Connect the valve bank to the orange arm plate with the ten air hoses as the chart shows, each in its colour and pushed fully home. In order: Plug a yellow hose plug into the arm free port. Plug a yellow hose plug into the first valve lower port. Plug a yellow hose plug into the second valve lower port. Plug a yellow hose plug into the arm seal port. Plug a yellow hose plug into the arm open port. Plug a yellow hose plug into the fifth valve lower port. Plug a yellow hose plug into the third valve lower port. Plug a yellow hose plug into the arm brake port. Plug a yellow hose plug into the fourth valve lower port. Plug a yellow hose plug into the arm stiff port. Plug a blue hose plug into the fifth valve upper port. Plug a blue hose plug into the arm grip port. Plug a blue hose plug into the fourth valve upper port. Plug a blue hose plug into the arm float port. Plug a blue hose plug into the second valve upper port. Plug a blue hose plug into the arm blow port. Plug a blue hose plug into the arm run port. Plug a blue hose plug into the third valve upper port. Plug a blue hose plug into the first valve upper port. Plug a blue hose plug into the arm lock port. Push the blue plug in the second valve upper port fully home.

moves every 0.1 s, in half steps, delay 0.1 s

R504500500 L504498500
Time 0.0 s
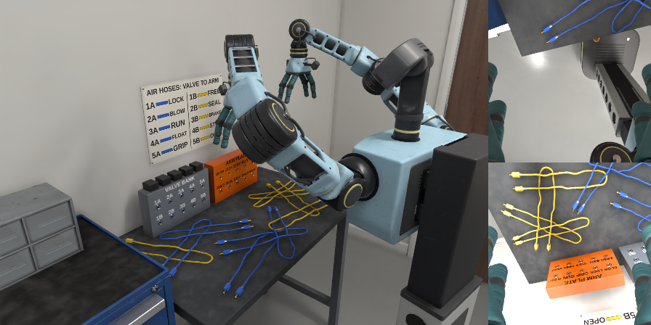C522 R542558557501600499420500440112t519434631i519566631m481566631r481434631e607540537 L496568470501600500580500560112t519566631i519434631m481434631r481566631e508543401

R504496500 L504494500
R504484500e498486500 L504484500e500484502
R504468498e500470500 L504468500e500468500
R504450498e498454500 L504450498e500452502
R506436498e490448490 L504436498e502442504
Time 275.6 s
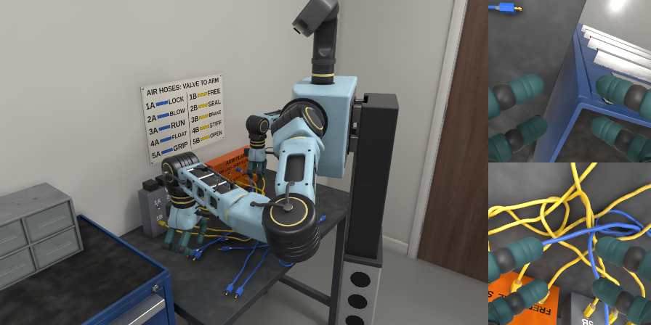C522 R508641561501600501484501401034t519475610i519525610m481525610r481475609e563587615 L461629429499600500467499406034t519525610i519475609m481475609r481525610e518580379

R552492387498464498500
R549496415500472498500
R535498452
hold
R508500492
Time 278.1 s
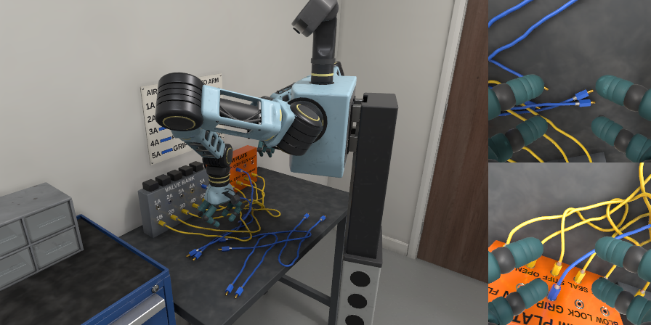C522 R521628599500600500471500404034t519475610i519525610m481525610r481475609e589544618 L479638476499600499419499442034t519525610i519475609m481475609r481525610e467534420

R522486536500510500500
hold
hold
L502500498500500500500
L502500498
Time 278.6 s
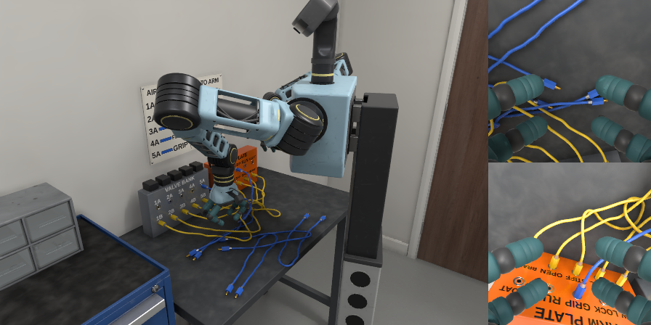C522 R523626604500600500467500406034t519475610i519525610m481525610r481475609e592540616 L481638478499600500417500444034t519525610i519475609m481475609r481525610e466534421

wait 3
L500500496
R502500496 L498500494
hold
L500500496
hold
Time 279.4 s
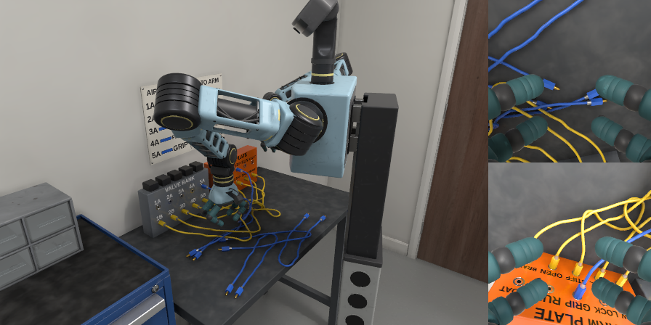C522 R523627604500600500467500406034t519475610i519525610m481525610r481475609e592540616 L480639477499600500417500444034t519525610i519475609m481475609r481525610e466534420

hold
B500500498
B497499491
B493498477
B489496463
B485495450
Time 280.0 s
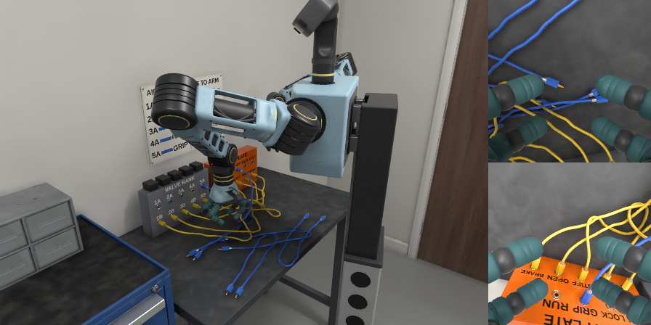C522 R532626606501600500462500408034t519475610i519525610m481525610r481475609e603540614 L482639482500600500414500449034t519525610i519475609m481475609r481525610e465534426

B482495440
B479494431
B478494426
B477494424
B478494426
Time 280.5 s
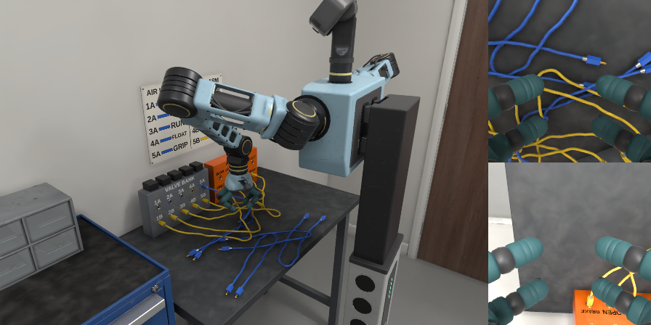C522 R573627609500600499440500420034t519475610i519525610m481525610r481475609e643540599 L494638502499600500404499472034t519525610i519475609m481475609r481525610e463534452

B479494430
B481494437
R498498498 B484495446
B488496458
B492498472
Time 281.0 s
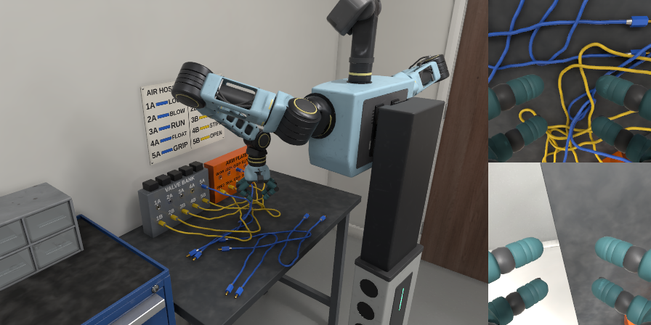C522 R608627603500600500424499435034t519475610i519525610m481525610r481475609e673541579 L507638515499600500400499493034t519525610i519475609m481475609r481525610e466534474

B496499487
hold
hold
hold
hold
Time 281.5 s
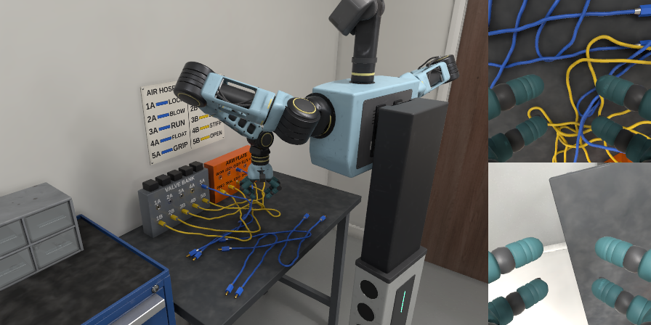C522 R611627602500600499422500437034t519475610i519525610m481525610r481475609e676541576 L508639517500600500400500495034t519525610i519475609m481475609r481525610e466534476

hold
L514504506500506500500
L530512518500512500500
L542518527500518500500
L536514524e511518552
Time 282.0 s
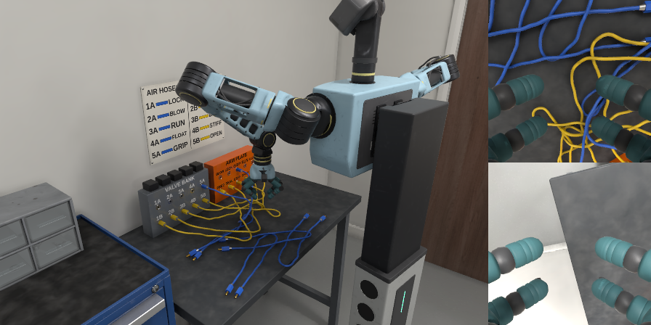C522 R611626602500600500422500437034t519475610i519525610m481525610r481475609e676540576 L511640519499600500400499500034t519525610i519475609m481475609r481525610e468535482

hold
L510502502502504498500
hold
hold
hold
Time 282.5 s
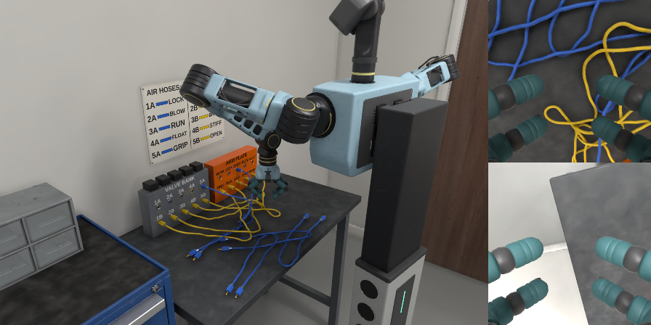C522 R611626602500600500423500437034t519475610i519525610m481525610r481475609e676540576 L514641521500600501400500504034t519525610i519475609m481475609r481525610e468536485

hold
L498500500
L486498498500496502500
L466494498502490504500
L440488499504480508500
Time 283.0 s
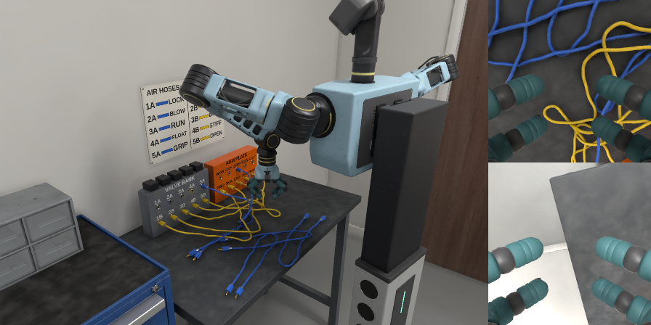C522 R611627602500600499423500437034t519475610i519525610m481525610r481475609e676540576 L513641521499600501400499503034t519525610i519475609m481475609r481525610e468536484

L412480497506470510500e493472440
L388472494510462512500e495466420
L372466488512452514500e495466400
L362458480516444512500e498474380
L360456472518438508500e502486362
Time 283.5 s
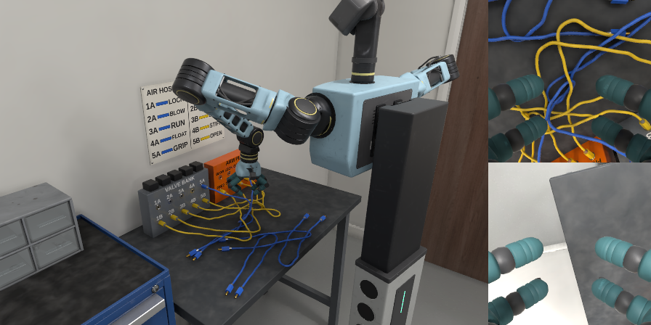C522 R611627602500600499422500437034t519475610i519525610m481525610r481475609e676540576 L491635520491599506403493476034t519525610i519475609m481475609r481525610e466530466

L368454466524432500500e510506350
L384460466530430494500e516530346
L406472467534430486500e522558348
L430496465532436478500e526590362
L462530467526446470500e528624380
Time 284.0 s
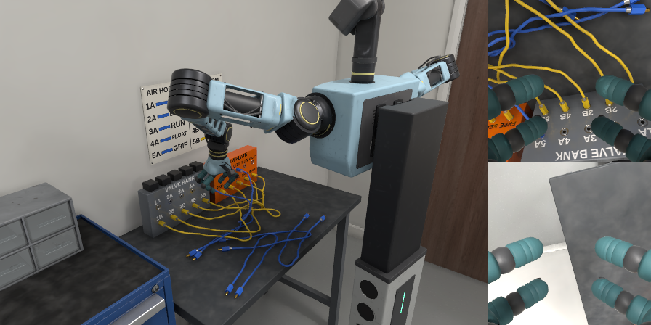C522 R611626602500600499423500437034t519475610i519525610m481525610r481475609e676540576 L467629513492597523427510432034t519525610i519475609m481475609r481525610e470537435

L502564482519460462500e529658410
L554586515517478456500e525688450
L609592559517498452500e520700500
L659580604517522452500e513696554
L702558637517544456500e503676606
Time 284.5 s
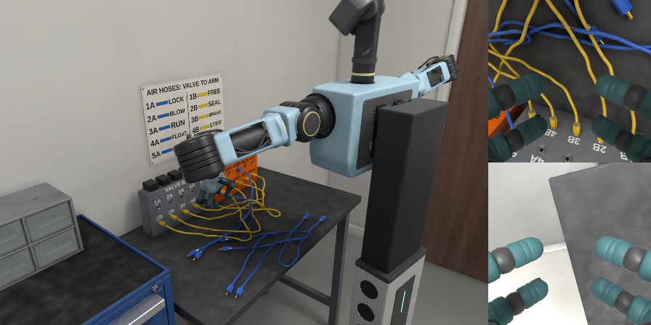C522 R611626602500600500423500437034t519475610i519525610m481525610r481475609e676540576 L479644518516593533442536427034t519525610i519475609m481475609r481525610e474572426

L730530651516564466500e500650650
L746506645514580478500e499614682
L748488623514592492500e501576704
L733480591512600506500e505536712
L707482555510602520500e513500710
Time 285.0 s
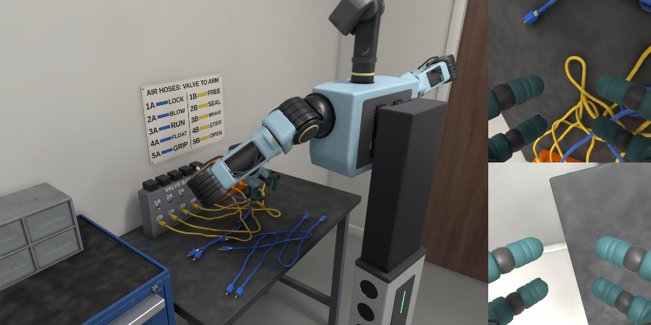C522 R611627602500600500422500437034t519475610i519525610m481525610r481475609e676540576 L526647546546586524420551468034t519525610i519475609m481475609r481525610e474595461

L670492526508598534500e521470700
L630502504507592544500e529448684
L588512493505584550500e534434662
L552518487505574552500e540428637
L522522488505564552500e540428613
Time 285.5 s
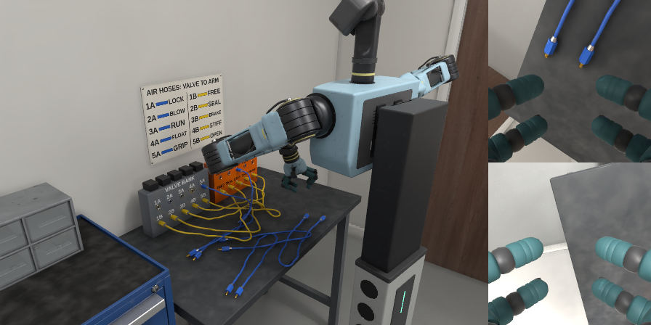C522 R611627602500600500422500437034t519475610i519525610m481525610r481475609e676540576 L552647549528596502407526526034t519525610i519475609m481475609r481525610e480587496

L502520490505552548500e537434589
L490516492503540540500e533446568
L488512494502528530500e527458548
L490506496502518520500
hold
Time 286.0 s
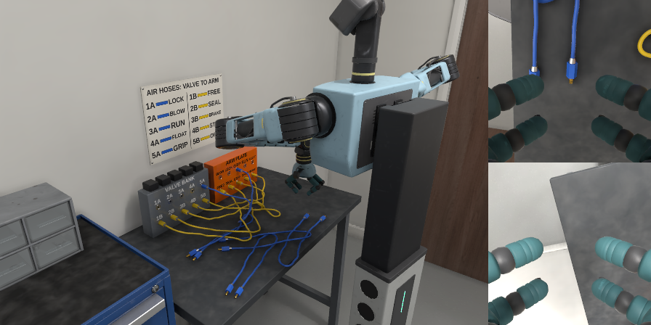C522 R611627602500600500423500437034t519475610i519525610m481525610r481475609e676540576 L551651548502600500414502551034t519525610i519475609m481475609r481525610e486576510

hold
hold
L500504498t500499500i500501500m500501500r500499500
L502520498t500498499i500503499m500503499r500497499
L504544500t500494497i500509496m500509496r500491496
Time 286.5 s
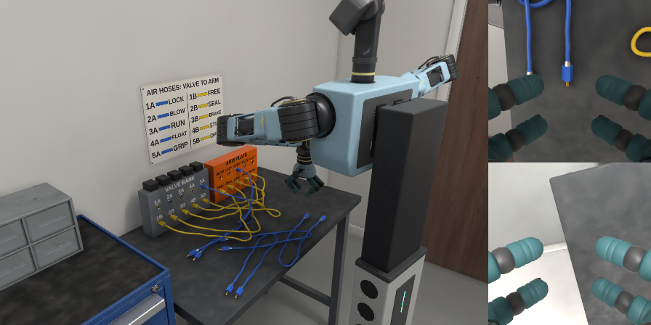C522 R611627602500600499423500437034t519475610i519525610m481525610r481475609e676540576 L550652548500600501415500553032t519524609i519476609m481476609r481524609e486576511

L506574504t500498499i500503499m500503499r500497499
L506596508500502500500t500493497i500510495m500510495r500490495
L508610508500502500500t500499500i500502500m500502500r500498500
L506612508t500501501i500498502m500498502r500502502
L504600502t500502502
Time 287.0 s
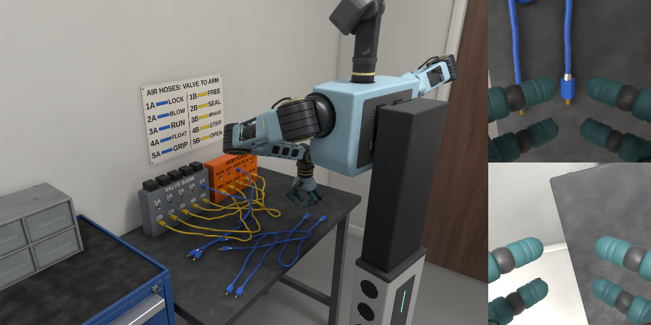C522 R611627602500600500423500437034t519475610i519525610m481525610r481475609e676540576 L551670550500600500415500553020t519519608i519483607m481483607r481517607e492585511

L502584498
L500562494
L500542496
L500524496
hold
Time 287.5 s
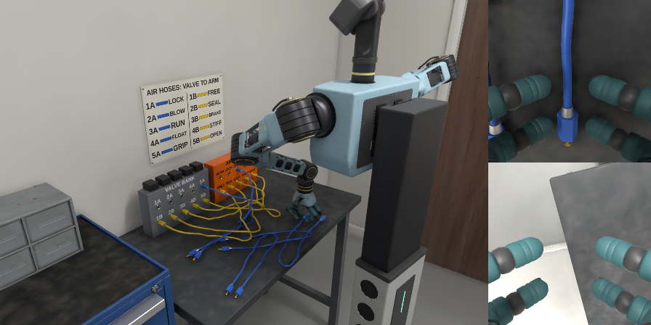C522 R611626602500600500423500437034t519475610i519525610m481525610r481475609e676540576 L552683550500600500415500553025t519521609i519480609m481479609r481521609e497591510

L500504498
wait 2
Lt500495500i500505500m500505500r500495500
hold
Lt500495500i500505500m500505500r500495500
Lt500495500i500505500m500505500r500495500
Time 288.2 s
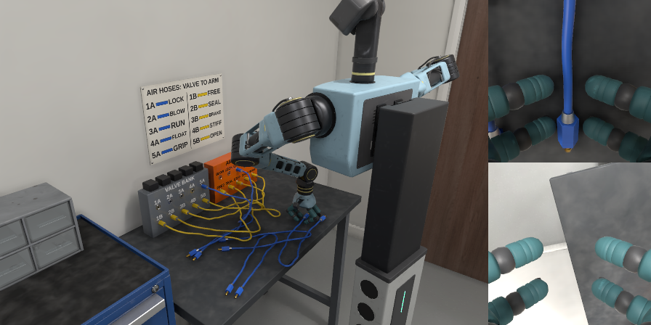C522 R611627602500600499423500437034t519475610i519525610m481525610r481475609e676540576 L552683550500600500415500553017t519516609i519483609m481483609r481517609e497592510

Lt500495500i500505500m500505500r500495500
Lt500495500i500505500m500499500r500501500
Lt500495500i500505500m500499500r500501500
Lt500495500i500505500
Lt500495500i500505500
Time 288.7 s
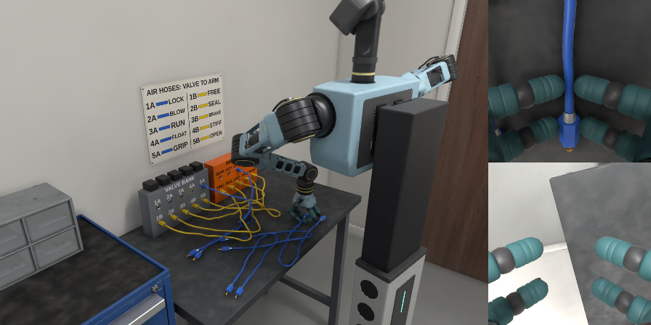C522 R611627602500600499423500437034t519475610i519525610m481525610r481475609e676540576 L552683550500600500415500553003t519509609i519490609m481484609r481516609e497592510

Lt500499500i500501500m500501500r500499500
Lt500495496i500508494m500508495r500491495
Lt500490491i500515487m500515489r500485489
L500500498t500487488i500519483m500518485r500482485
L500492498t500488489i500518484r500483486
